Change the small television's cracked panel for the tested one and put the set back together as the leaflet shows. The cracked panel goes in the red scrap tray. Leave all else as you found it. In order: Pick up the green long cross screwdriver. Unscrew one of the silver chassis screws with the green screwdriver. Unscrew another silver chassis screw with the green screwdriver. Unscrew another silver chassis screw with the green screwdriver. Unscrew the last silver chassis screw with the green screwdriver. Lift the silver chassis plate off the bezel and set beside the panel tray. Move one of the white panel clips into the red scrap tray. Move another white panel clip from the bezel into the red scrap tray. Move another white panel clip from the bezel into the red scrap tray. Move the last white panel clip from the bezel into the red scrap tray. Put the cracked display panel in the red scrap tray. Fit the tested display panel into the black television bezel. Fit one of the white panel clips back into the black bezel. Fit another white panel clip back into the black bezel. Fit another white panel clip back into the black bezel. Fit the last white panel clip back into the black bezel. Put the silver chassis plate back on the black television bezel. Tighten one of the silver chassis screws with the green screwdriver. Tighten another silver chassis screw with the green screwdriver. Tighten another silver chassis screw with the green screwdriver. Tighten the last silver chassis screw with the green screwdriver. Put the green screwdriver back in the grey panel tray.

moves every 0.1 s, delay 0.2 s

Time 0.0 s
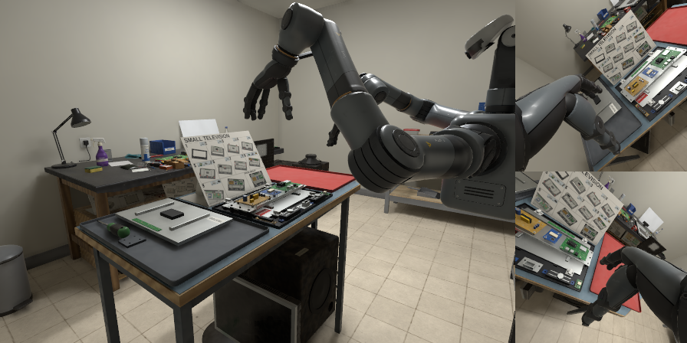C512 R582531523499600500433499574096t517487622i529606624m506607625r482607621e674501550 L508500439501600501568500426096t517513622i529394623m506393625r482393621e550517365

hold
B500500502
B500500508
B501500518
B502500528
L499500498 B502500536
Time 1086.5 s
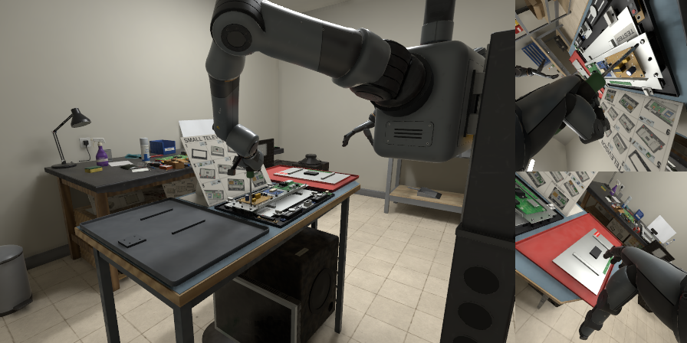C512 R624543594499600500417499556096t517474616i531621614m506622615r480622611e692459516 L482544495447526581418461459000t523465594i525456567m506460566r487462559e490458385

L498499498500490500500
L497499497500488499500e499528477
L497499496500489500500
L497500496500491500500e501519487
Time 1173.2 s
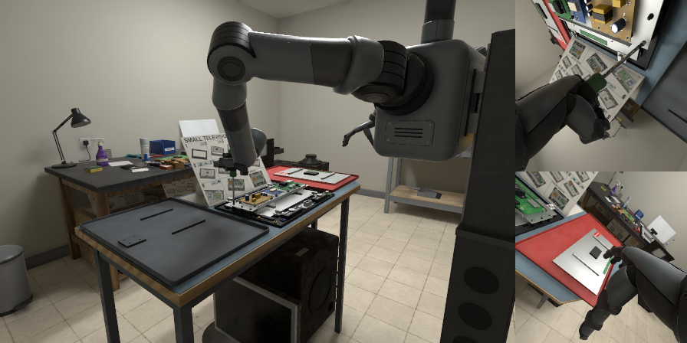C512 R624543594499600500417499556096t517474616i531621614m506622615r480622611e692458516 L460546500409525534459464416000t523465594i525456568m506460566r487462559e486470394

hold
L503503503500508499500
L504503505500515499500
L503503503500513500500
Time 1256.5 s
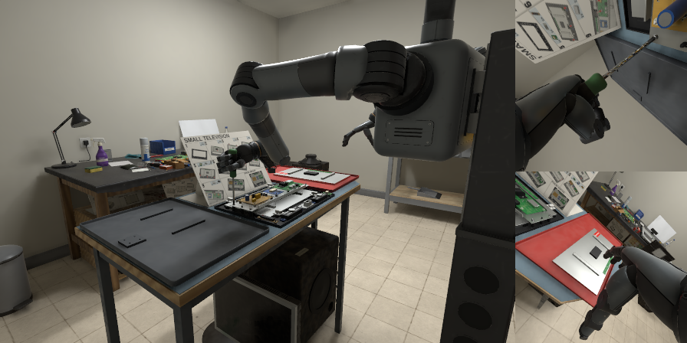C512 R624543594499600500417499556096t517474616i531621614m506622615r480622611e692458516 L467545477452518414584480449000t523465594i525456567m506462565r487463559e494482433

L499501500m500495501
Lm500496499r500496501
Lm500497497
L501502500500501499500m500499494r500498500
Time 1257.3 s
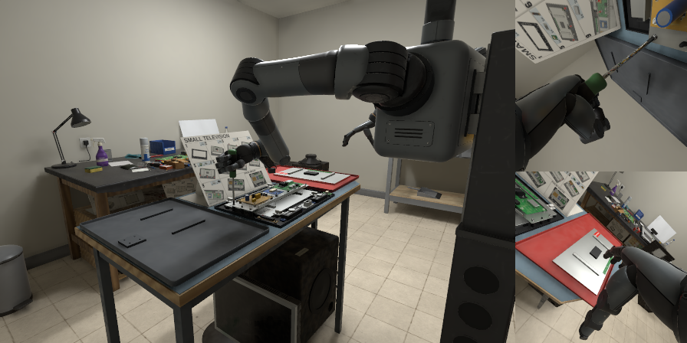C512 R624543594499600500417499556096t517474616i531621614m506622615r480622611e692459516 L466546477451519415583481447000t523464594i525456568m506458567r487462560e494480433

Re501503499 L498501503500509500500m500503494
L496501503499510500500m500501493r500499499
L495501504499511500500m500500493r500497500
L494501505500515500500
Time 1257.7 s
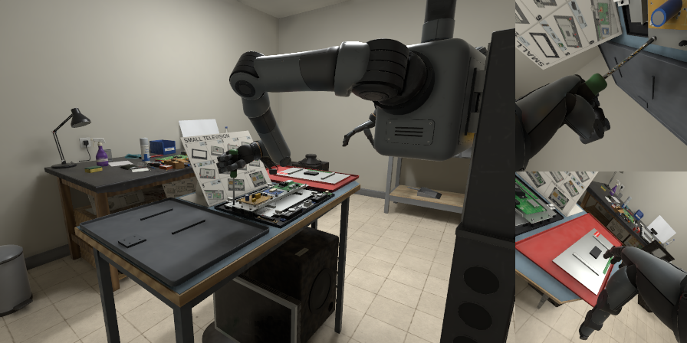C512 R624543594499600500417499556096t517474616i531621614m506622615r480622611e692458516 L465546478441519421576481438000t523465594i525457567m506461565r487464559e494476433

L494501506500518500500
L495501507500519500500
L495501509500519500500
L496501509500520500500
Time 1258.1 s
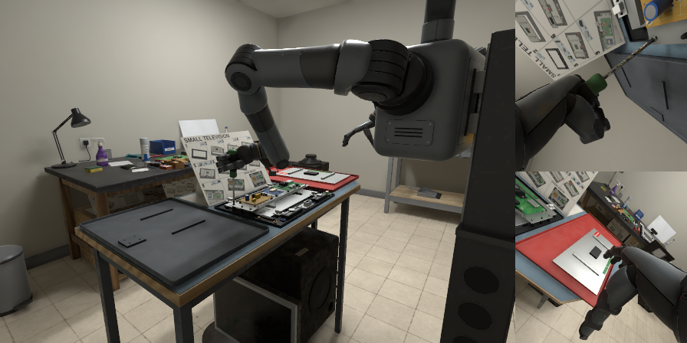C512 R624543594499600500417499556096t517474616i531621614m506622615r480622611e692459516 L462546481425519437560481422000t523465594i525457567m506461565r487464559e492473429

L498502509500519500500e494497483
L499502505500511500500e496502488
L500502502500504500500m500498499r500499501
Lm500496499r500498501
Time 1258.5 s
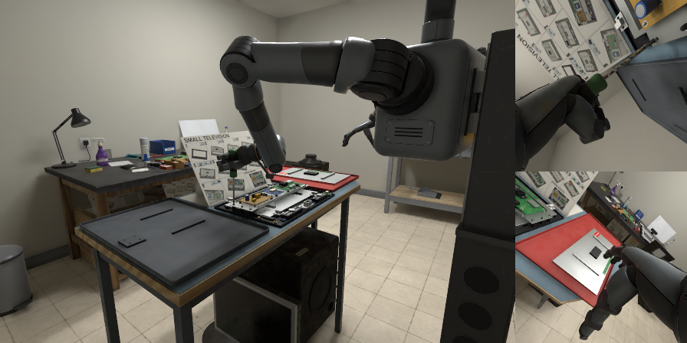C512 R624543594499600500417499556096t517474616i531621614m506622615r480622611e692458516 L460546486411518459537480409000t523465594i525456567m506461565r487463559e490470422

Lm500495500
Lm500496499r500497501
Lm500497497
L500502500500501500500m500499495r500497501
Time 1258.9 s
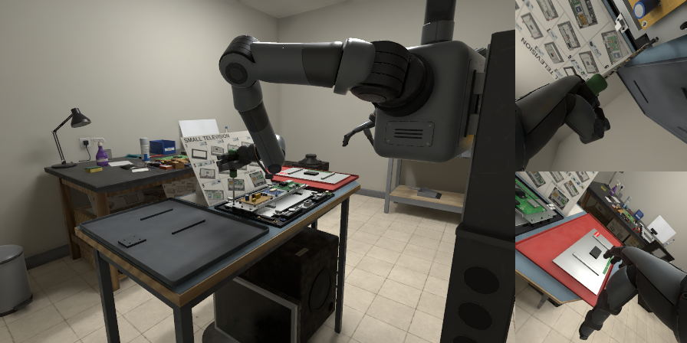C512 R624543594499600500417499556096t517474616i531621614m506622615r480622611e693459516 L459546486410518461536480409000t523465594i525456568m506459567r487463559e490470421

L500502503500507500500e497503491
L500502506500514500500e494505481
L500502508500517500500m500502497r500501500e493506476
L499501508500517500500m500503495e494506476
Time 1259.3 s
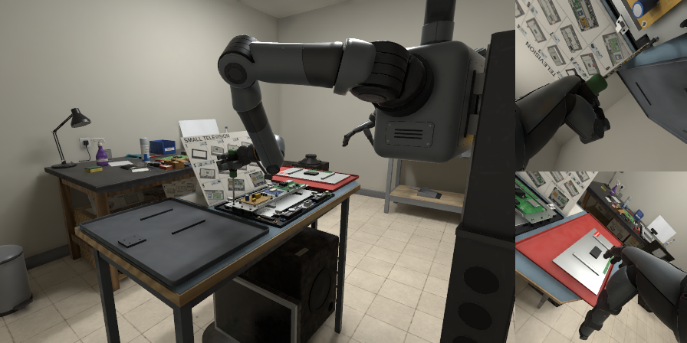C512 R624543594499600500417499556096t517474616i531621614m506622615r480622611e693459516 L459545487407518467529481406000t523464594i525456568m506458567r487462559e489470419

L499502508500518500500m500503494r500501499e495506475
L499502508501518500500m500502493e496505475
L501502507501518500500m500500493r500499500e498502478
L501501506500516500500m500499493r500498501e499502480
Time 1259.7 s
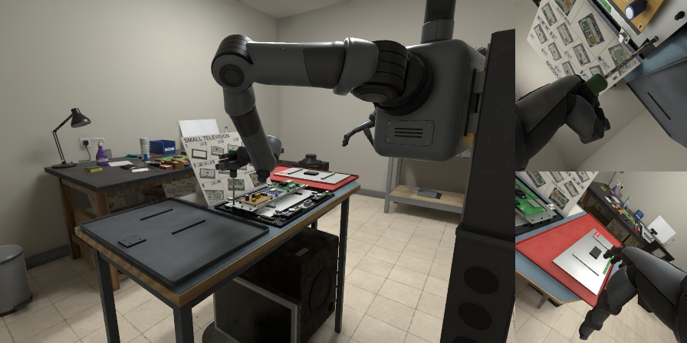C512 R624543594499600500417499556096t517474616i531621614m506622615r480622611e693459516 L458546492402518492504480402000t523465594i525457567m506461566r487464559e487472409

Re499499500 L501501504500510500500e499503486
L500501502500504500500
hold
hold
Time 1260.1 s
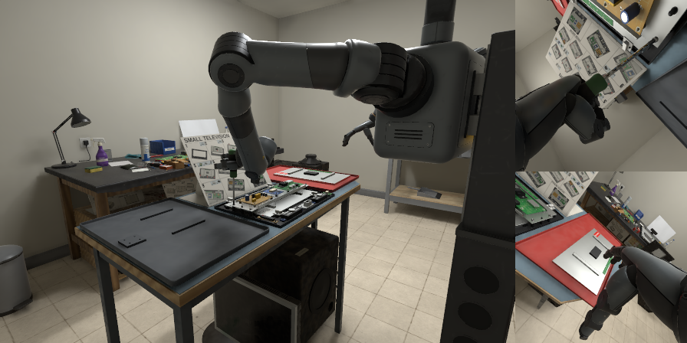C512 R624543594499600500417499556096t517474616i531621614m506622615r480622611e693459516 L458546495402518510486480403000t523465594i525457567m506461565r487464559e486473401

L502501503501508500500
L502501507501515500500
L502502507500517500500
L502502506500517500500
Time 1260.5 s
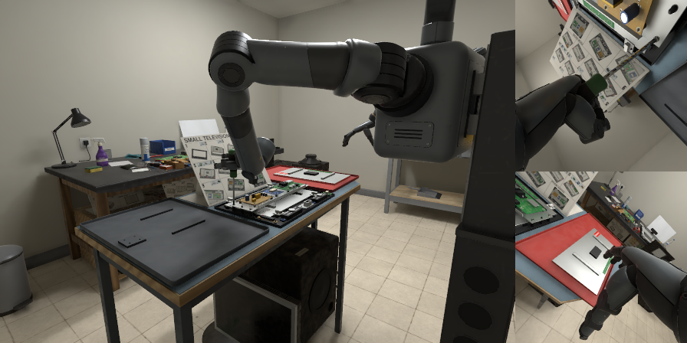C512 R624543594499600500417499556096t517474616i531621614m506622615r480622611e692459516 L459545496403518518478481404000t523465594i525457567m506461565r487463559e486473399

L504502507500518499500
L505502507500518499500e501498492
L505502506500518500500
L505503505500517500500
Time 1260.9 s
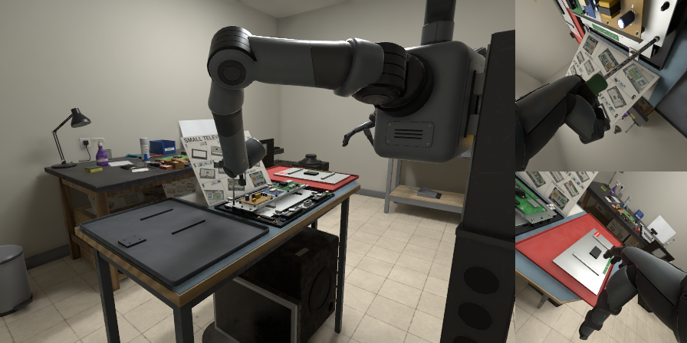C512 R624543594499600500417499556096t517474616i531621614m506622615r480622611e692459516 L460545501411518542454481413000t523465594i525457567m506461565r487463559e486472394

L503503502500510499500
hold
hold
L503502502500508500500
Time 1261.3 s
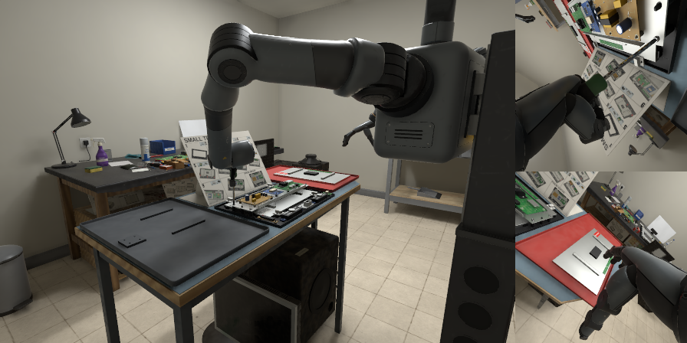C512 R624543594499600500417499556096t517474616i531621614m506622615r480622611e692459516 L462546503421518558439481423000t523465594i525456567m506461565r487463559e487472392

L506502504500515500500
L506503505500517500500
L506503505500517500500
L506503504499517500500
